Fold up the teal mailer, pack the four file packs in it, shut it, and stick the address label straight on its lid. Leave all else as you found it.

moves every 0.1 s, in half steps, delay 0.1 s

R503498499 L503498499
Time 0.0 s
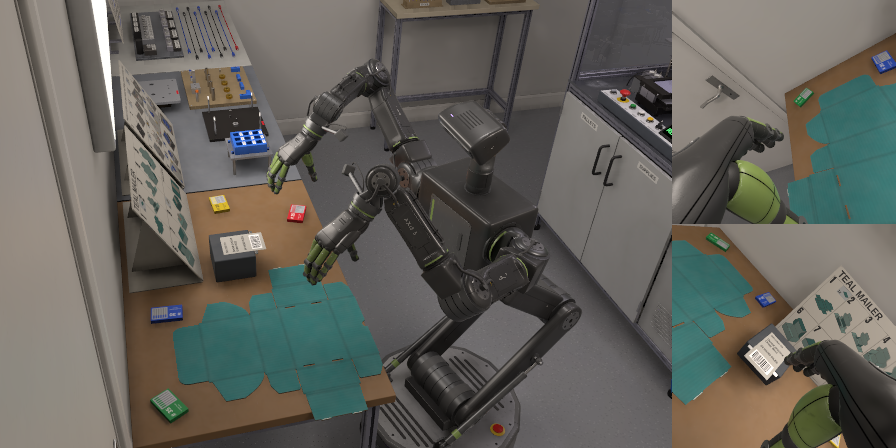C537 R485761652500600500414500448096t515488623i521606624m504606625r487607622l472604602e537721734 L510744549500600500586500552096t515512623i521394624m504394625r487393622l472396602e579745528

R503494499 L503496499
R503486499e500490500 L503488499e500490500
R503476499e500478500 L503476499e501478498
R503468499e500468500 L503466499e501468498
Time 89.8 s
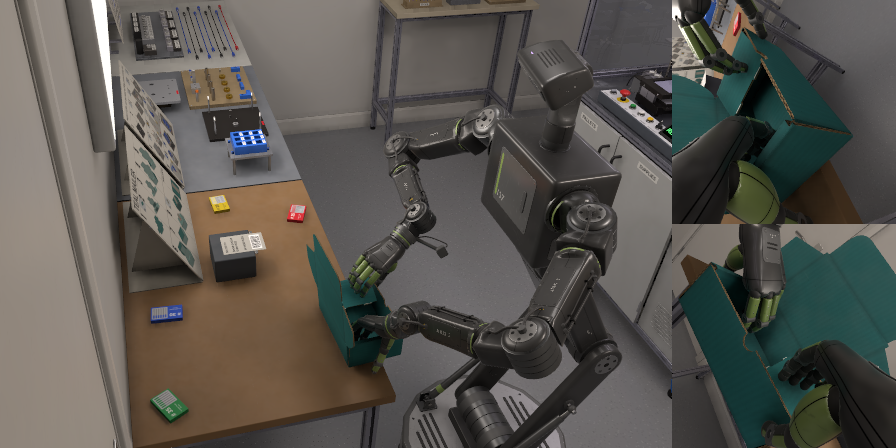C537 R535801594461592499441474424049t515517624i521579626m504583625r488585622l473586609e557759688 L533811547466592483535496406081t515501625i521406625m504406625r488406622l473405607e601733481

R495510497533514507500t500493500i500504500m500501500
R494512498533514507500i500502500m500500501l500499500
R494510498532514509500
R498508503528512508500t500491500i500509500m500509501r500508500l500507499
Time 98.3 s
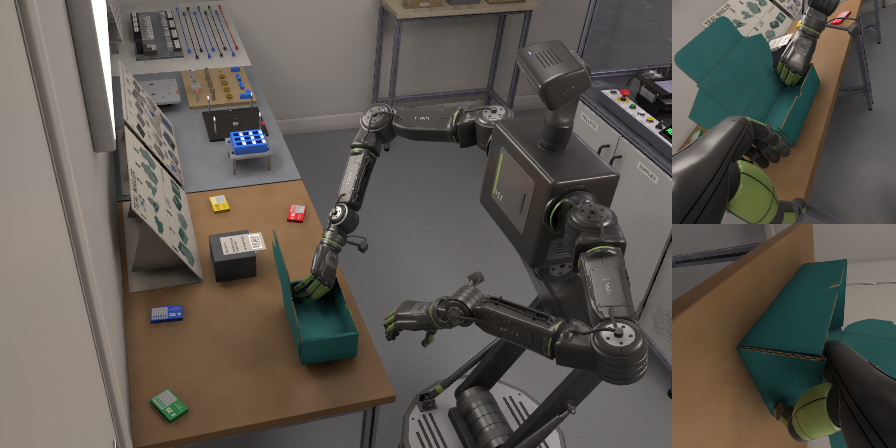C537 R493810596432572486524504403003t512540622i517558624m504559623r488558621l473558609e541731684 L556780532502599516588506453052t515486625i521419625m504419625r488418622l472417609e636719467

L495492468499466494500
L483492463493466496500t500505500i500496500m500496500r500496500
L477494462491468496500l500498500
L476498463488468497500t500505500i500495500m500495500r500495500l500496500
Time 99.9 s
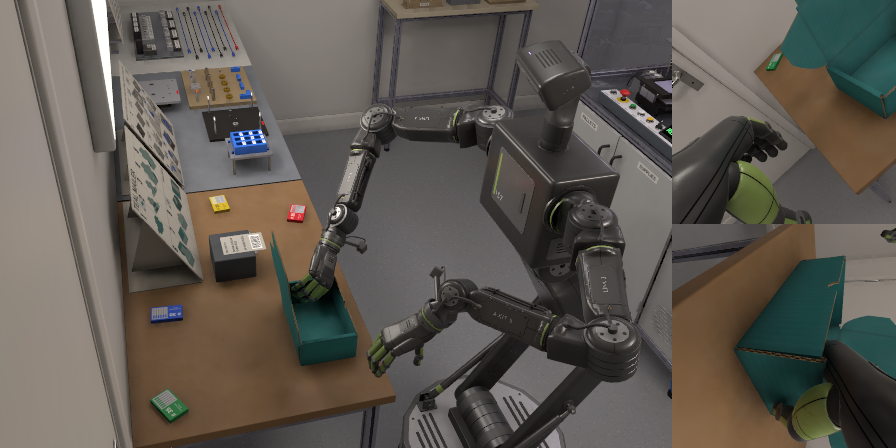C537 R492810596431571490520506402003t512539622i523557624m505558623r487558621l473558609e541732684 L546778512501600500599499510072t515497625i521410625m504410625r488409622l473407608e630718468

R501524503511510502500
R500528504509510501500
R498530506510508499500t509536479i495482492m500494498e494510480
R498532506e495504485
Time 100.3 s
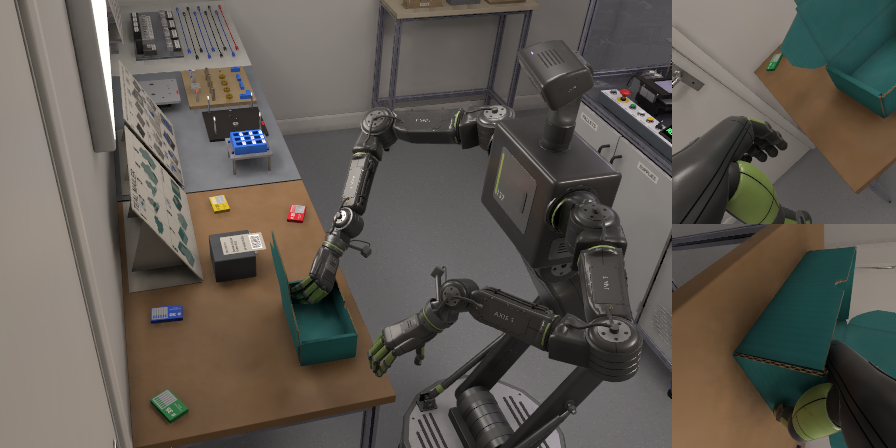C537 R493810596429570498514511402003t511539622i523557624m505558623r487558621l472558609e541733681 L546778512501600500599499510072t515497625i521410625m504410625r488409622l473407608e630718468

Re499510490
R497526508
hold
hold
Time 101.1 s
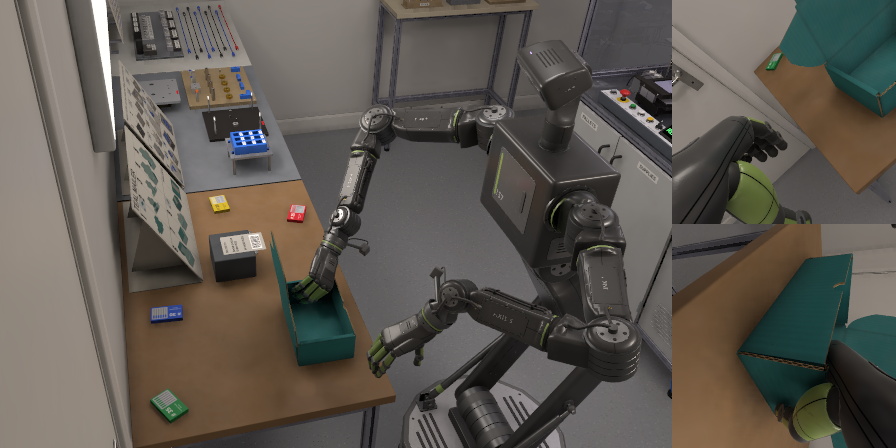C537 R492810596431572492519507402004t509539622i518558624m504559624r488559621l472558609e541731683 L545778512502600500599498510072t515497625i521410625m504410625r488409622l473407608e630718468

R502498504t499497500i499503500m500503500r500503500l500504500
R502496504499498502500t500497500i499504500m500504500r500504499l500505500
R502498501i499503500m500501500
Ri499500500m500499500
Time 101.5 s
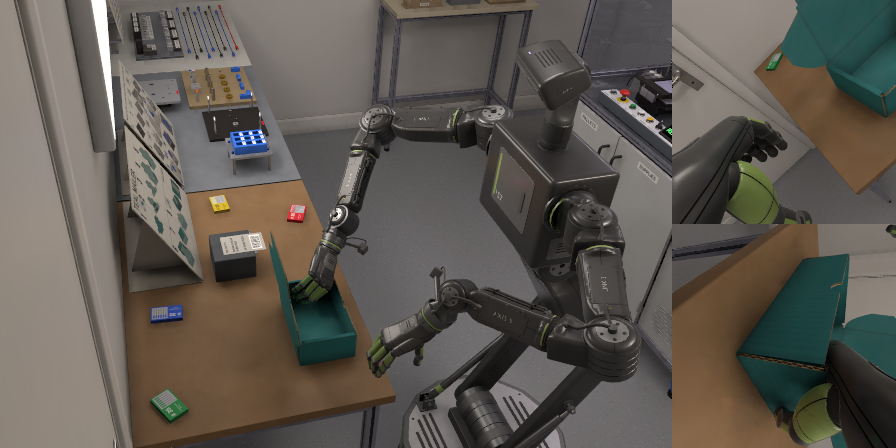C537 R492810596431572490521506402012t509535622i517562624m504562624r487562621l473563609e541731683 L546778512502600500599498510072t515497625i521410625m504410625r488409622l473407608e630718468

Rt501497500i500499500r500502500l500503500
Rl500502500
Rt502496501i501501500m500501500r500501501l500504500
Rt503497502i502502501m500502501l500502500
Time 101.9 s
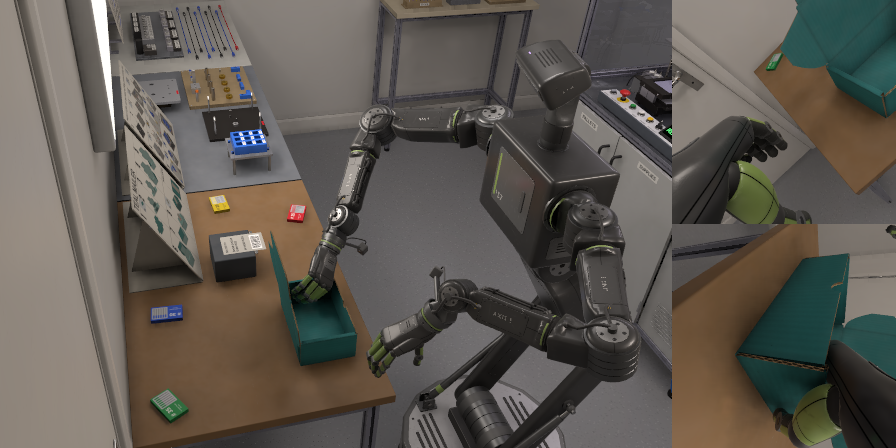C537 R492810596431572490521506402013t510533622i517561624m504561624r487564621l473565609e541731683 L545778512502600500599498510072t515497625i521410625m504410625r488409622l473407608e630718468

Rt504497502i502503501r500501501
Rt504498501i503502501m500502501
R502498504
R501498506i502501500
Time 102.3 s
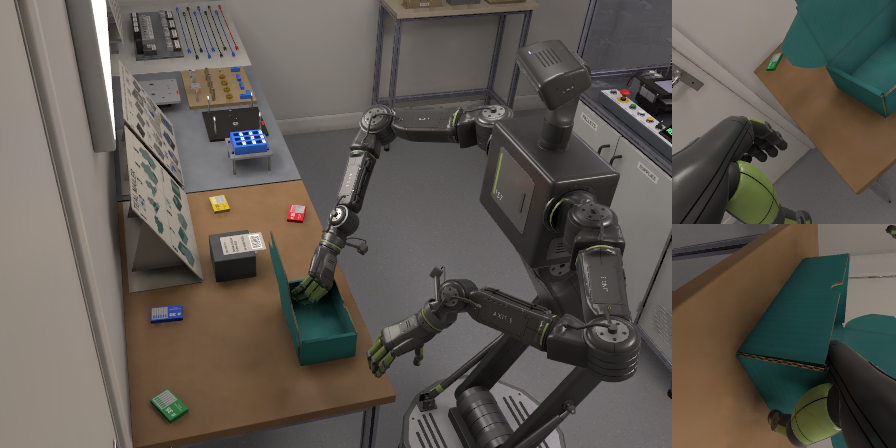C537 R492810596431572490521506402019t514529624i520563625m504564625r487565622l473567609e541731684 L545778512502600500599498510072t515497625i521410625m504410625r488409622l473407608e630718468

hold
R501498503
hold
hold
R502464501501498498500t501496500i500504500m500505500r500504500l500504500
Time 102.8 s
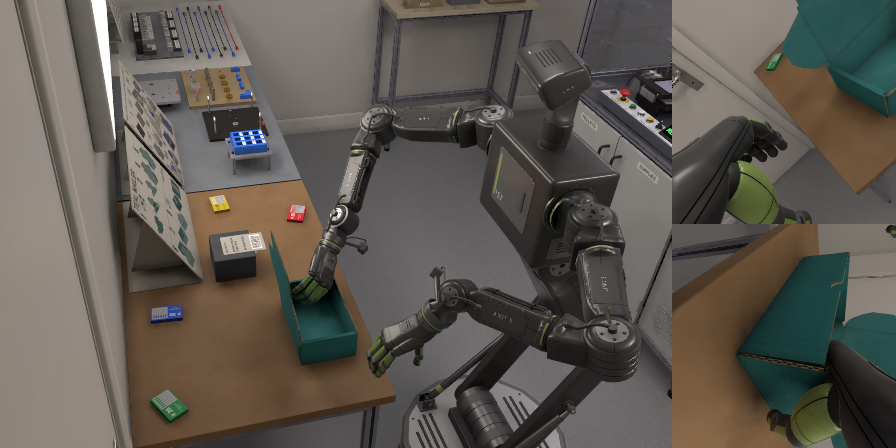C537 R492810597431572490521506402019t514529624i521564625m504564625r487565622l473567609e541731684 L545778512502600500599498510072t515497625i521410625m504410625r488409622l473407608e630718468

R503430499502496497500t501498500i500502500m500503500r500502500l500502500
R506410502
R511412505t500505500i500496500m500496500r500494500l500495500
R511440505
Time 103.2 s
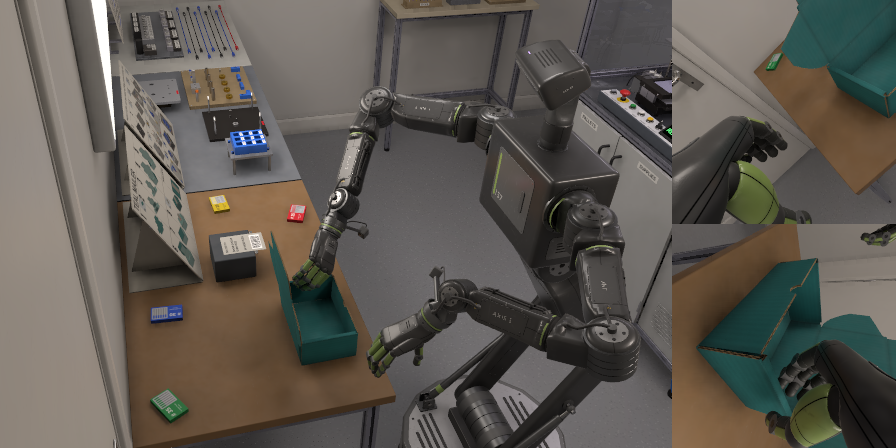C537 R493793597432573490522507403023t515528624i521566625m504566625r487566622l473568609e540714685 L545778512502600500599498510072t515497625i521410625m504410625r488409622l473407608e630718468

R509472504i500496500m500496500r500494500l500495500
Rt500504500i500496500m500496500r500494500l500494500
R502502501i500496500m500496500r500494500l500494500
R502514501t500503500i500496500m500496500r500494500l500494500
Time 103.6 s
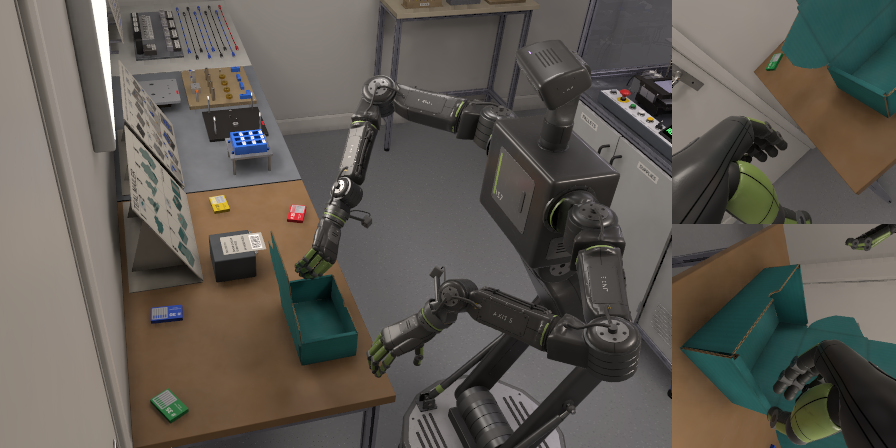C537 R494790597432573490522507403012t515533624i521560625m504561625r487558622l473561610e540712686 L545778512502600500599498510072t515497625i521410625m504410625r488409622l473407608e630718468

R503520499t500504500i500495500m500496500r500494500l500494500
R502524501i500495500m500496500r500495500l500494500
R500524500t500504500i500495500m500496500
R501522503t500504500i500499500m500496500
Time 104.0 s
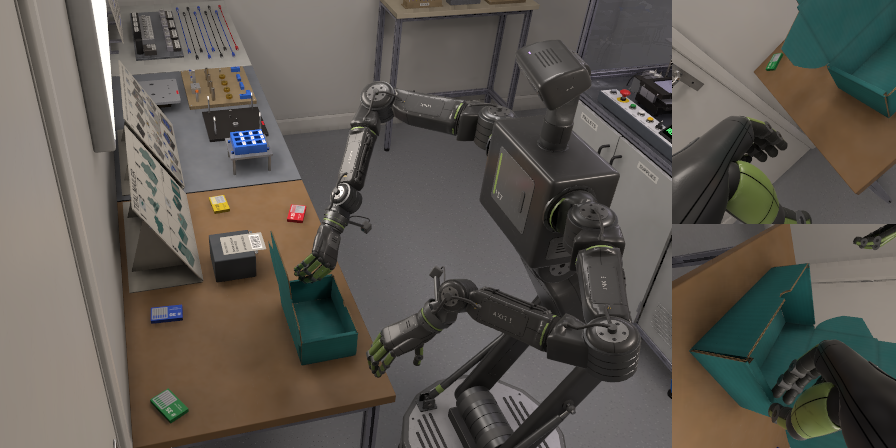C537 R494796597432573490522507403003t515537624i521555626m504556625r487552622l473554610e540717685 L546778512502600500599498510072t515497625i521410625m504410625r488409622l473407608e630718468

R502520504t500499500i500501500m500496500
R502516504t502501500i500499500r500498500l500499500
Rt506518494i499489496m500498498l500498500
Rt507536484i499481492m501494497
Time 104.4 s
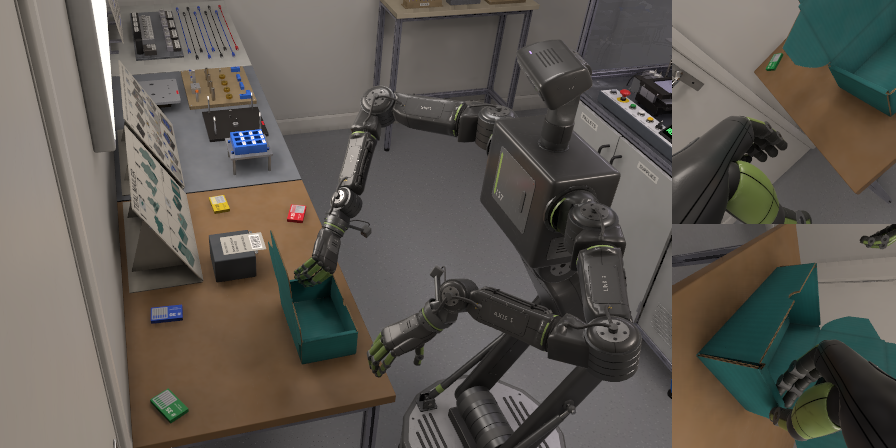C537 R494798597432573489522507403005t513534625i521555626m504553625r487550622l473552610e540719686 L546778512502600500599498510072t515497625i521410625m504410625r488409622l473407608e630718468

Rt509546473i498476488m501491495
Rt508544474
R505506503t507544474m500490495r500499500
Rt505534483i497481492m500491496
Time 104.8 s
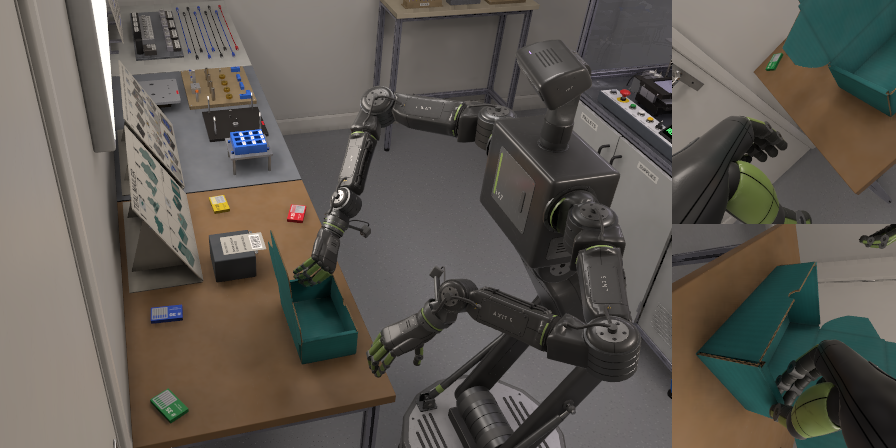C537 R494798597432572489522507403003t513537624i522555626m504554625r487549622l473551610e540719686 L546778512502600500599498510072t515497625i521410625m504410625r488409622l473407608e630718468

R503498502t502512497i500493498m500496499r500500499
R503492502t501498501i503500500m501500500r500502500l500501500
Rt502496500i505502499m501503499r500504500l500504500
R502490504500502500500t501501499i501499499m501500499r500501501l500501500
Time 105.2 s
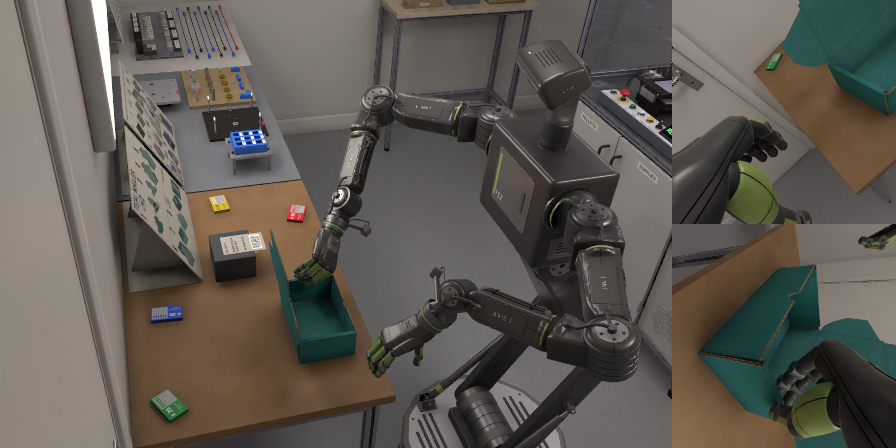C537 R494797597432573490522507403007t514534625i523557626m504555625r487550622l473552610e540718686 L545778512502600500599498510072t515497625i521410625m504410625r488409622l473407608e630718468

R506464513500508496500t500500499i501500499m500502500r500502500l500502500
R509442523502514489500t500494500i501507500m500506501r500508500l500507500e502430504
R510450528500522486500t500483499i501517499m500515500r500518500l500519500e503438502
R509474530499530483500t500494500i498508500m500506501r500511500l498511500e506468506
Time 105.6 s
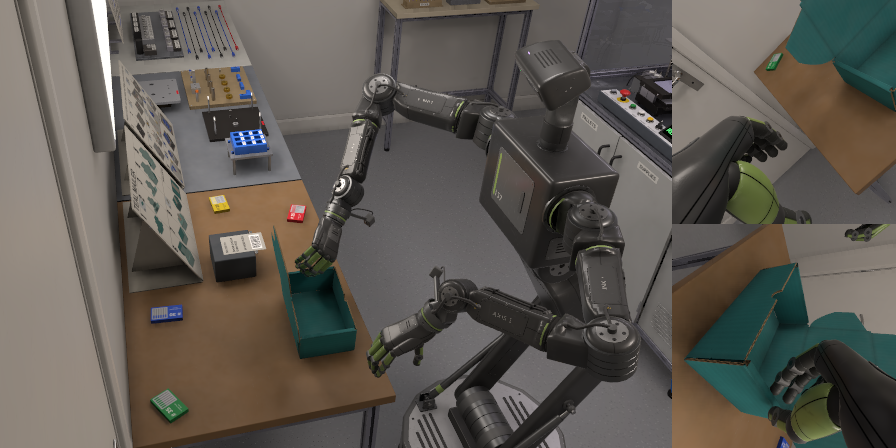C537 R496789602437577496513506401019t514528625i524564625m504562625r487559622l473561610e541708688 L546778512502600500599498510072t515497625i521410625m504410625r488409622l473407608e630718468

R507484533499532483500t501489500i498512500m500513501r501512500l500513500e509486513
R506490535499532483500t501498500i497503500m500506500r500508500l500508499
R505486532499532483500t500492500i499509500m500511500r500511500l500513500e509498515
R504488531499532483500t500498500i499502500m500504500r500506500l500506500e510504518
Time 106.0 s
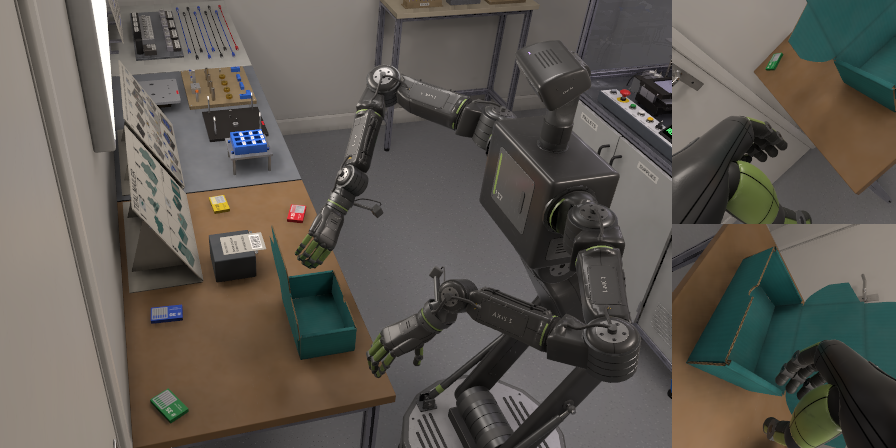C537 R497786609449585510488505401039t515520624i521574625m504573625r487573622l472576609e544706692 L545778512502600500599498510072t515497625i521410625m504410625r488409622l473407608e630718468

R504490534496532483500t500493500i500507500m500508500r500509500l500507500
R503490535496530483500t500496500i500504500m500504500r500505500
R499490538495530482500t500494500i500506500m500506500r500507500l500506500
R497492541491530480500t500496500i500504500
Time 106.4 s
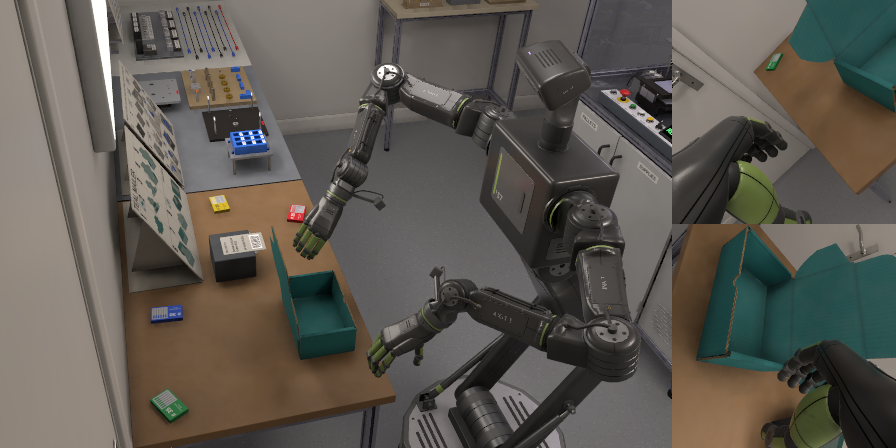C537 R498785617464592518466505406051t515514624i521580625m504580625r487581622l472583609e547706696 L545778512502600500599498510072t515497625i521410625m504410625r488409622l473407608e630718468

R494494546488528482500t500496500i500504500m500504500r500504500l500504500
R492498549486526481500t500496500i500504500m500504500r500503500l500503500
R488502552484526480500
R485502552483526482500t500497500i500503500m500503500r500503500l500502500
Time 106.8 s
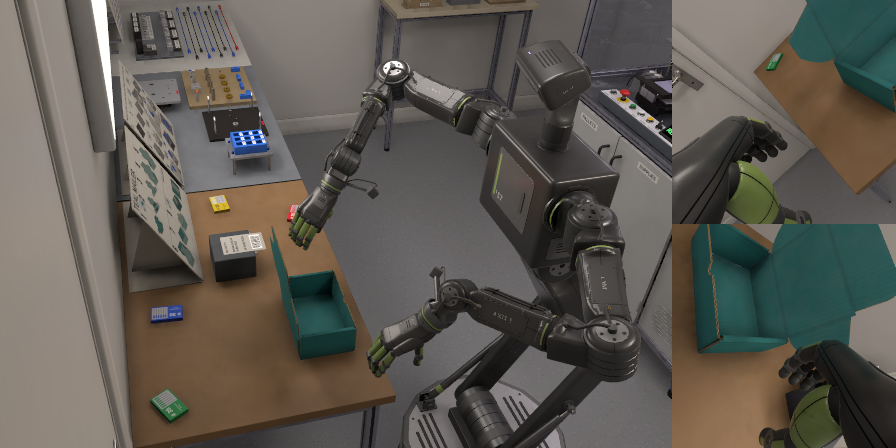C537 R497785628482597513448502415061t515509624i521585625m504585625r487585622l472588609e552706703 L545778512502600500599498510072t515497625i521410625m504410625r488409622l473407608e630718468

R487504553485526483500
R489504555485528483500t500498500m500502500r500502500l500501500
R490506560485530486500
R489506565488532490500t500498500i499501500r500501500l500501500
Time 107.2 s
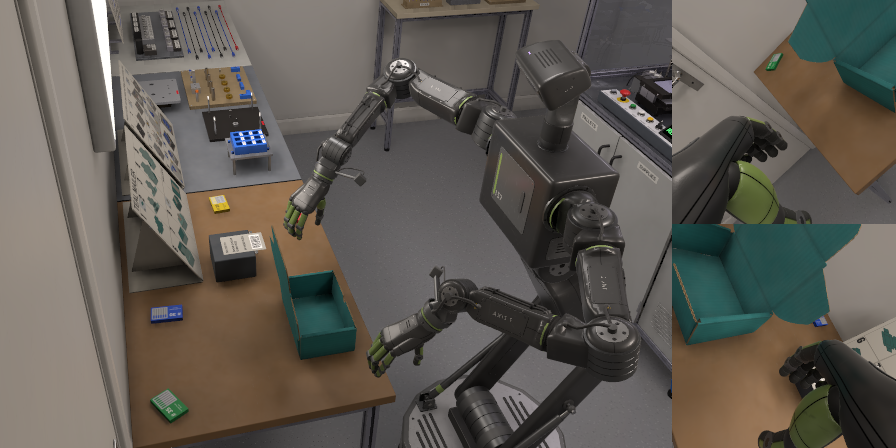C537 R494786640496600504431500428065t515507624i522587625m504587625r487587622l472589609e558708709 L545778512502600500599498510072t515497625i521410625m504410625r488409622l473407608e630718468

R490506567493532493500
R490508567496534495500i500502500m500501500r500502500l500501500e529518526
R490508570498536499500i500501500
R492510568500536500500t500499500i500501500m500501500l500502499
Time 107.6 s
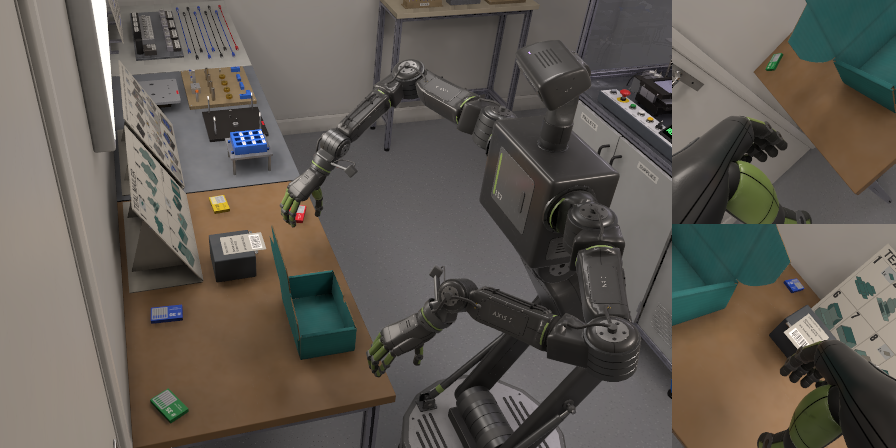C537 R492788655500600500414500449067t515506624i521588625m504588625r487589622l472590609e565712715 L545778512502600500599498510072t515497625i521410625m504410625r488409622l473407608e630718468

R491508566500536500500
R490508567500536500500i500501500m500501500
R490508567502536501500
R489508569502536501500t500499500i500501500m500501500r500501500l500501500
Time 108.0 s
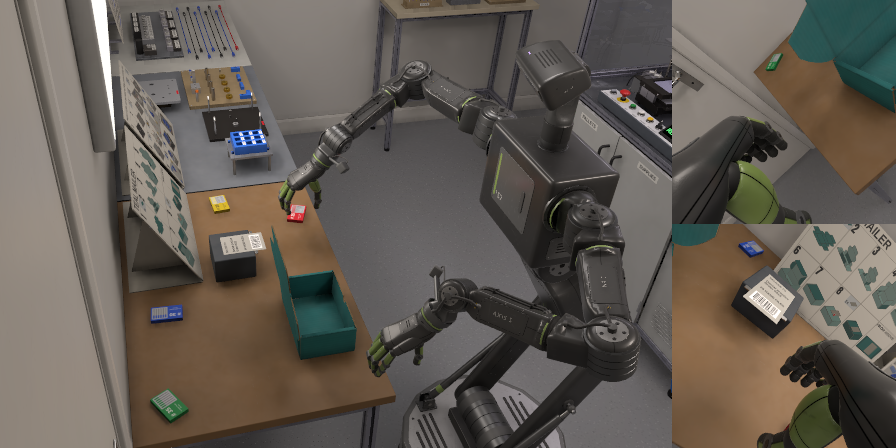C537 R489791670500600500403500474069t515505624i521589625m504589625r487589622l472591608e569714719 L545778512502600500599498510072t515497625i521410625m504410625r488409622l473407608e630718468

R490506570500536500500
R493506569500536500500t500498500i500501500m500501500
R492508568502536501500
R489506562502532501500
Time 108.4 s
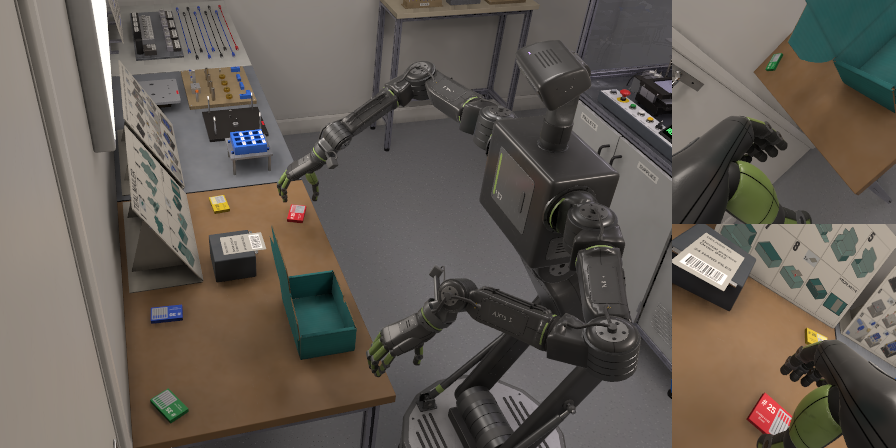C537 R486793685500600499400500502071t515504625i521590625m504590625r487590622l472592608e572715720 L545778512502600500599498510072t515497625i521410625m504410625r488409622l473407608e630718468

R494504539501520498500
hold
hold
hold
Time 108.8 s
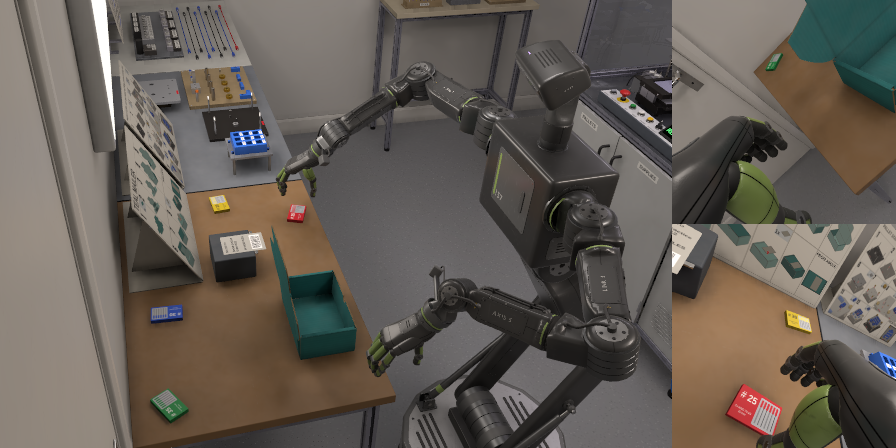C537 R485794690501600500401501511071t515503625i521590625m504590625r487590622l472592608e572715720 L545778512502600500599498510072t515497625i521410625m504410625r488409622l473407608e630718468

hold
hold
R502494497
hold
hold
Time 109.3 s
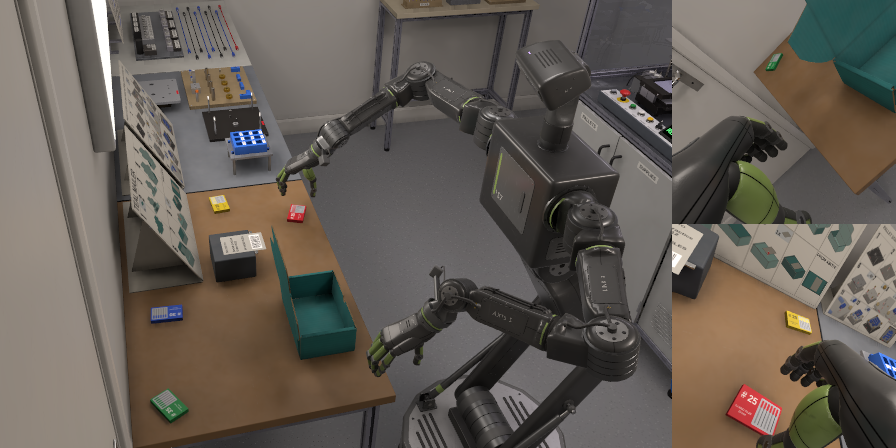C537 R485793690501600500401501510072t515503625i521590625m504590625r487590622l472592608e572715720 L545778512502600500599498510072t515497625i521410625m504410625r488409622l473407608e630718468

hold
R496530502e482498491
R491560506r500499499l500499501e470506480
R491570506t501506500i500497500m500498500e465514477
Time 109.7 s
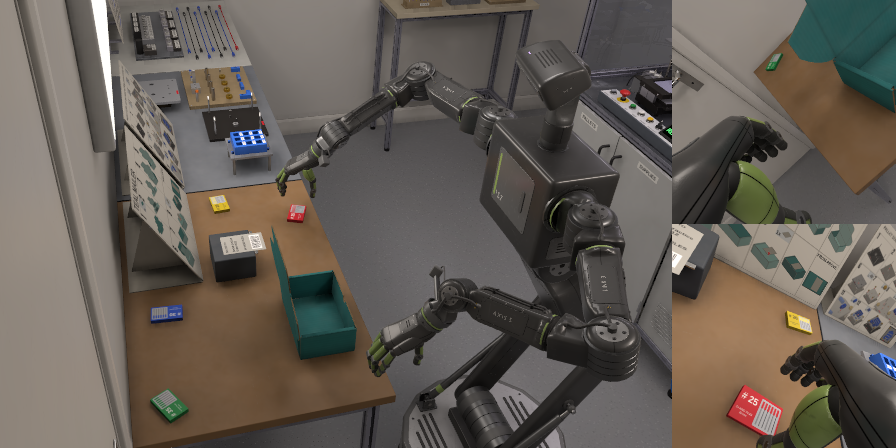C537 R485798690501600500401501510072t515503625i521590625m504590625r487590622l472592608e569715718 L546778512502600500599498510072t515497625i521410625m504410625r488409622l473407608e630718468

R495568504t500504500i500496500m500495500r500496500l500497501e469518478
R500550500t500504500i500495500r500496500l500496501e478518483
R506528499t500502500i500499500m500499500e491510492
R506510499t501511500i500495500m500498500l500498500e493506496
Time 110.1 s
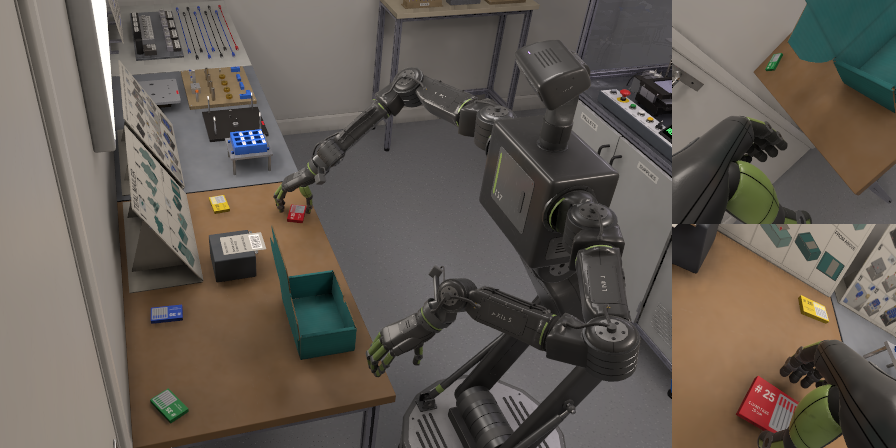C537 R483811691501600500401501510063t515507625i521586625m504586625r487586622l472588609e564719715 L545778512502600500599498510072t515497625i521410625m504410625r488409622l473407608e630718468

Rt500503500i500498500
Rt500510500i500493500m500495500
Rt499503500m500494500r500494500l500495500
Rt500509500i500489500m500488500r500488500l500488500
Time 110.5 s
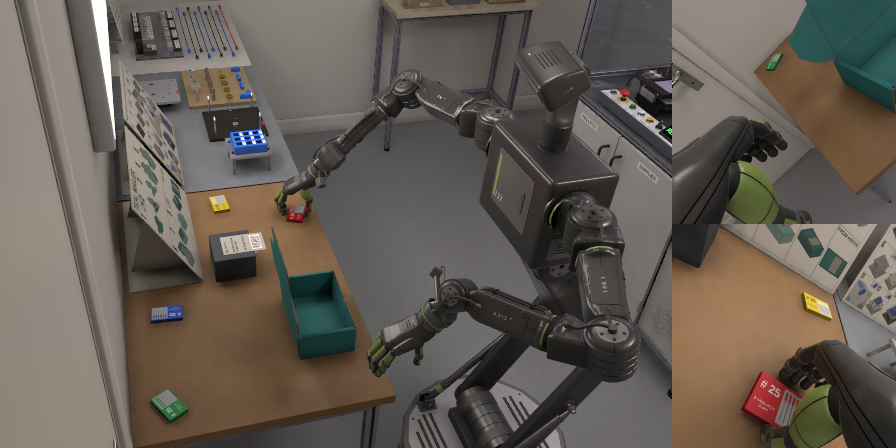C537 R484812691501600500401501511051t515515625i521581626m504583625r487585621l472587609e564719715 L545778512502600500599498510072t515497625i521410625m504410625r488409622l473407608e630718468

Rt500502500i500498500m500499500r500491500l500491500
Rt501510498i500495499m500499499r500495500
Rt501519496i500493499m500499499r500498500
Rt501521495i500490498m500496499
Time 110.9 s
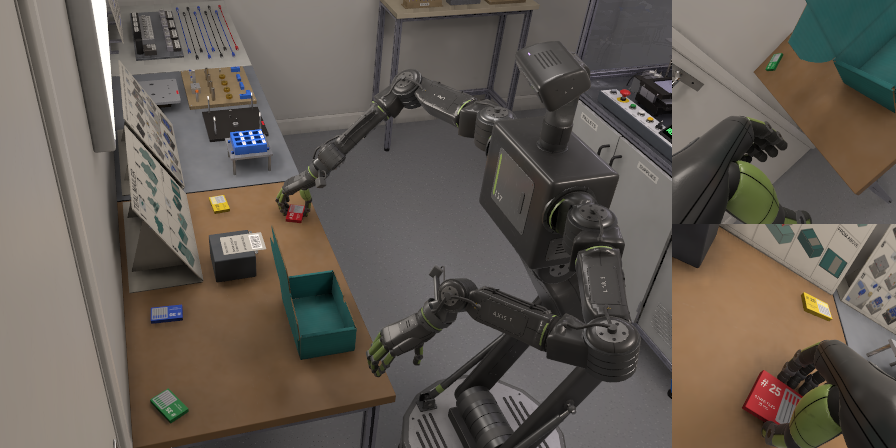C537 R484812691501600500401501510044t515518624i521577625m504578625r487576622l473577609e564719715 L545778512502600500599498510072t515497625i521410625m504410625r488409622l473407608e630718468

Rt501521495i500487498m500494499r500497499l500497500
Ri500486498m500493499
R503496499
R503486499t500520496
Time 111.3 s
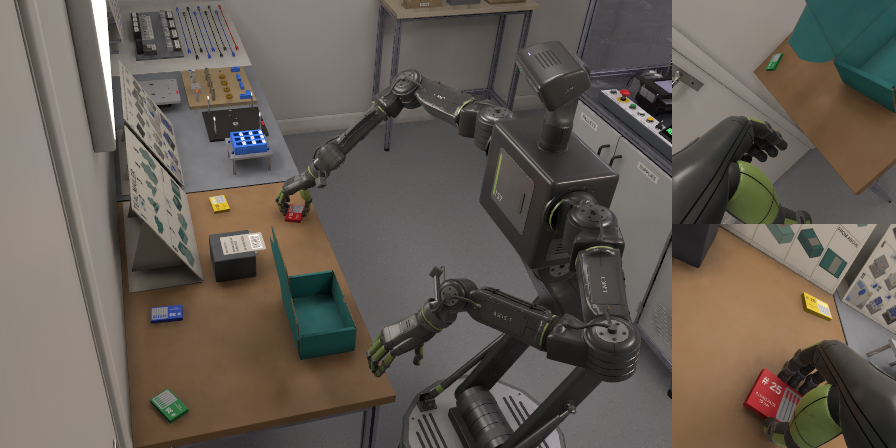C537 R484812691501600500401501511042t516520624i521577625m504577625r487576621l473574609e564719715 L545778512502600500599498510072t515497625i521410625m504410625r488409622l473407608e630718468

R503468499
R500434500
R501412503
R503438499
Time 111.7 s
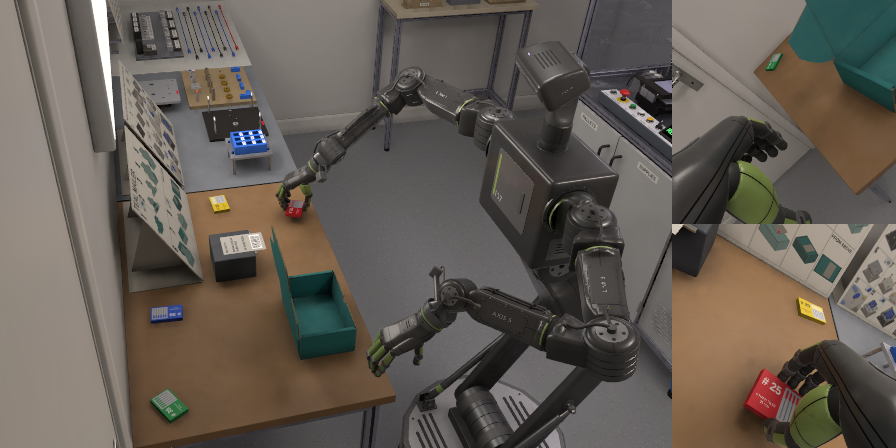C537 R483802691500600500401501511042t515520624i521577625m504577625r487575621l473574609e569716718 L545778512502600500599498510072t515497625i521410625m504410625r488409622l473407608e630718468

hold
R501496498
hold
R502492497
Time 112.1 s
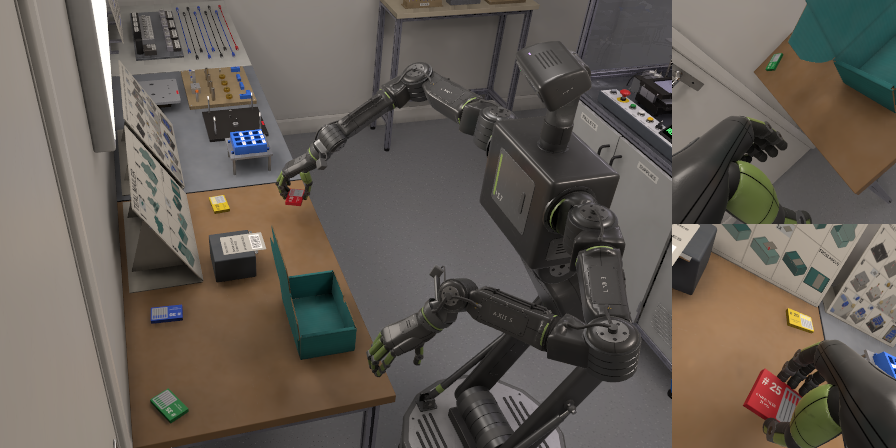C537 R483797691501600500401501510042t515520624i521577625m504577625r487575621l473574609e570715719 L545778512502600500599498510072t515497625i521410625m504410625r488409622l473407608e630718468

R505462484499498502500
R509436463499494502500
R514450430500490500500e491484492
R517478404501486498500
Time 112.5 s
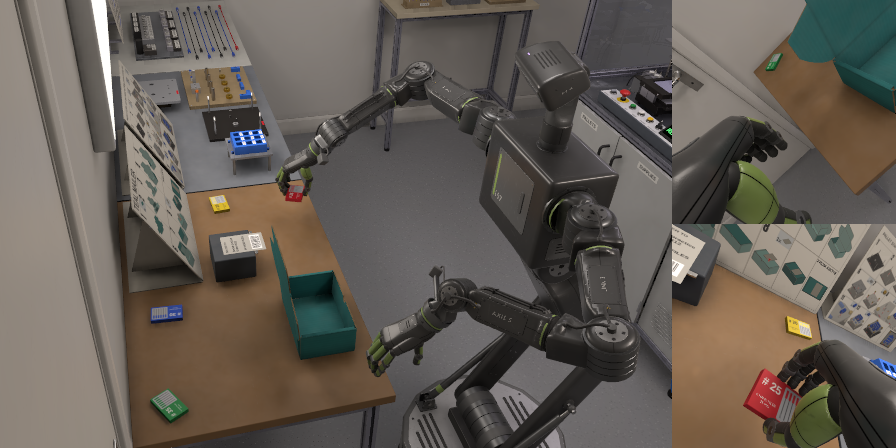C537 R485789685500600499400500508042t515520624i521577625m504578625r487575621l473574609e571713720 L545778512502600500599498510072t515497625i521410625m504410625r488409622l473407608e630718468

R518494395500486500500
R522500395500486500500
R524502396500484500500
R524506396500484500500r500499500
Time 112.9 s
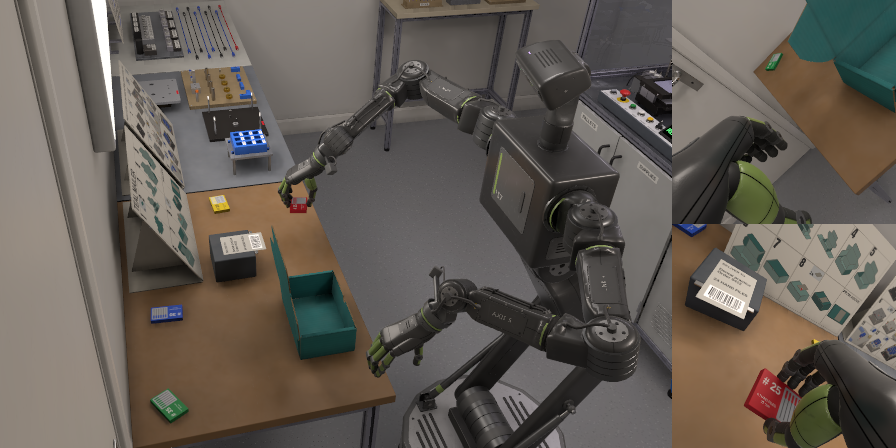C537 R489788662500600500400500496042t515520624i521577626m504578625r487574621l473574609e563713714 L545778512502600500599498510072t515497625i521410625m504410625r488409622l473407608e630718468

R523508398500486500500e450496456
R521506397500486500500e448496452
R520498399500484500500e452500450
R525496399498484499500e456498450
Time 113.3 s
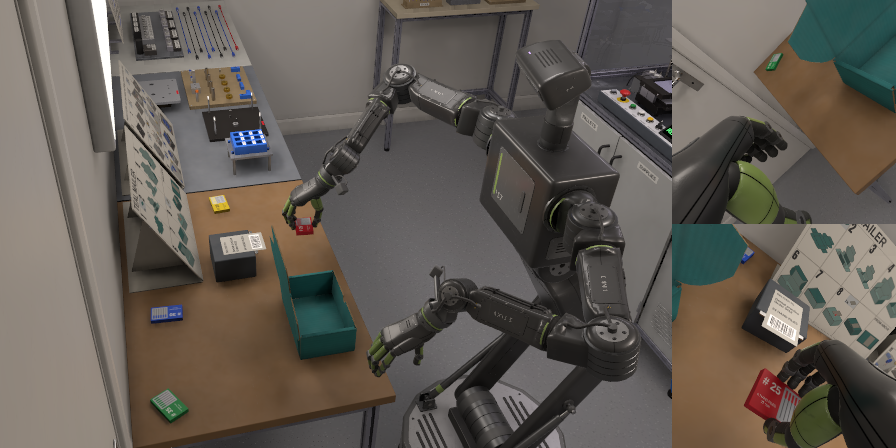C537 R493790640501600500401501485042t514520624i521577626m504578625r487573621l473574609e552712704 L545778512502600500599498510072t515497625i521410625m504410625r488409622l473407608e630717468

R521498402500486500500e455500445
R518500402499488502500e454504435
R520502399499492502500e454504427
R524502401500496500500e457506422
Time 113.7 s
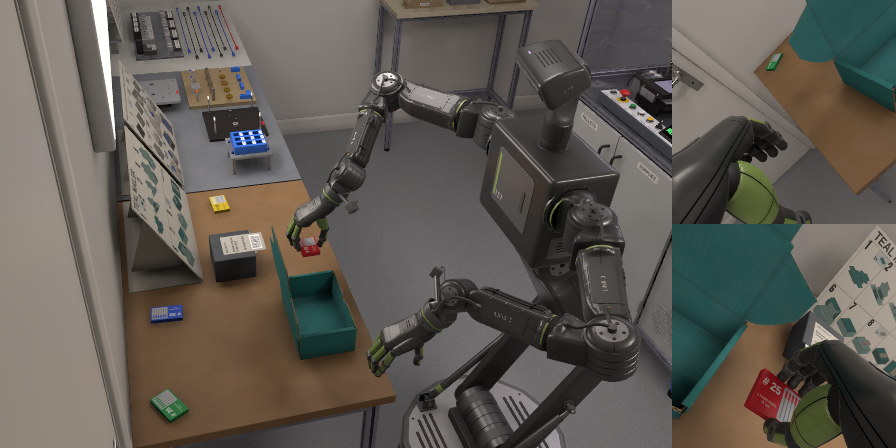C537 R497790618500600500403500475042t514520624i521577626m504578625r487573621l473574609e542713690 L545778512502600500599498510072t515497625i521410625m504410625r488409622l473407608e630718468

R525500399e459508416
R524502404e467510414
R525500399e471510405
R524498396e476508404
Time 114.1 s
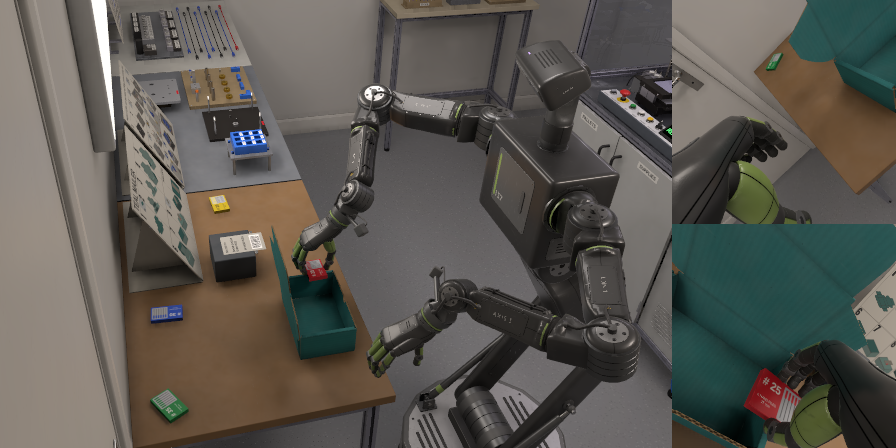C537 R502791595501600500403501474042t514520624i521577626m504578625r487573621l473574609e535715671 L545778512502600500599498510072t515497625i521410625m504410625r488409622l473407608e630718468

R525496399t503520495r500499500
R528502401
R523514410
R514532423e503528414
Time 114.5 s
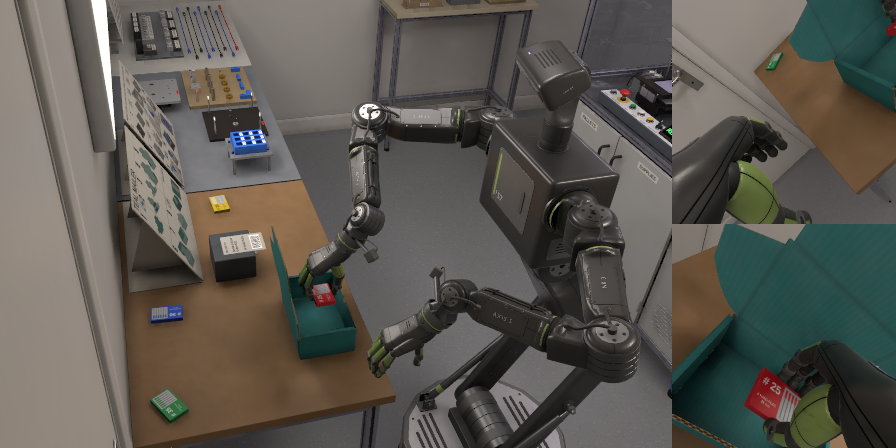C537 R508791572501600500403501474042t515520624i521577626m504578625r487572621l473574609e533718650 L546778512502600500599498510072t515497625i521410625m504410625r488409622l473407608e630718468

R500560455e507538438
R490578486e509550468
R492570502e509546487
R498548506e506530494
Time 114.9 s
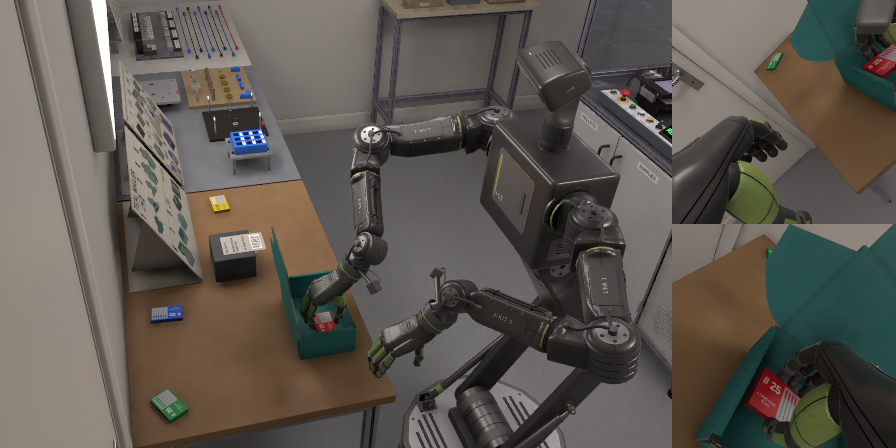C537 R507805563501600501403501474042t516521624i521578626m504578625r487572621l473574609e534727641 L545778512502600500599498510072t515497625i521410625m504410625r488409622l473407608e630718468

R501526506
R501514506t501515497i499489498m500495499r500499500
Rt500505500i500496500m500498500
Rt500499500i500501500m500501500r500501501l500501500
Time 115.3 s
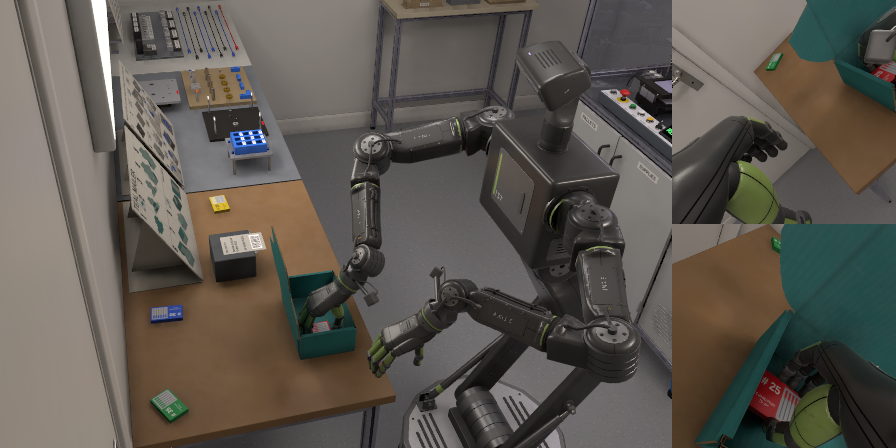C537 R507811564500600500403500474042t516520624i521577625m504577625r487571620l473574609e535729641 L546778512501600500599498510072t515497625i521410625m504410625r488409622l473407608e630718468

Rt500497500i500504500m500504500r500504500l500504500
Rt500495500i500506500m500506500r500506500l500506500
R504504505t499489500i500510500m500510500r500512501l500511500
Rt499491500i500505500m500504500r500514501l500509500
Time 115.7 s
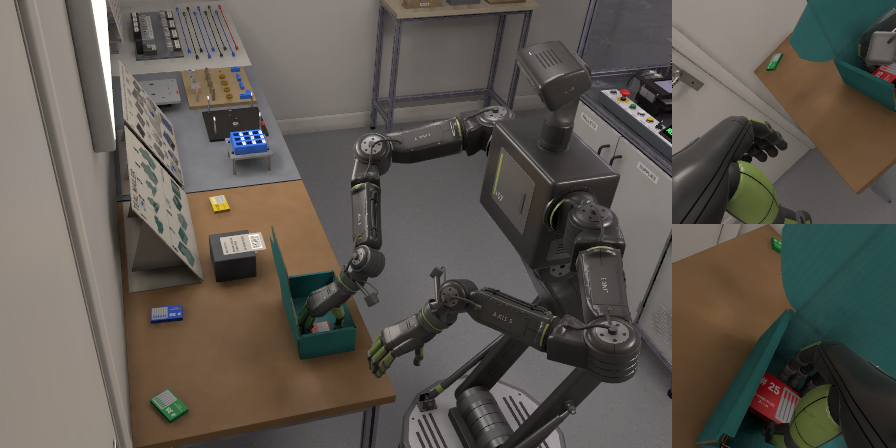C537 R507811564500600500403500474051t516516625i521582626m504582625r488573619l473579609e535730641 L546778512502600500599498510072t515497625i521410625m504410625r488409622l473407608e630718468

Ri500501500r500515501
R501494503i500499500m500499500r500507501l500503500
R502476504r500501501
R504452505
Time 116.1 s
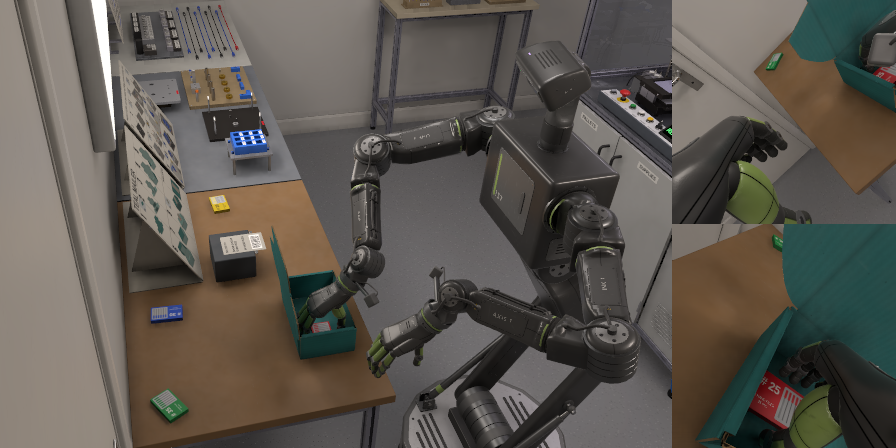C537 R507811564500600500403500474062t515508625i521586626m504585625r487589621l473588609e534729641 L545778512502600500599498510072t515497625i521410625m504410625r488409622l473407608e630718468

R509422508r500497500
R515406514r500499500e491444525
R509418541e492444549
R499444571t500499500m500501500e496460569
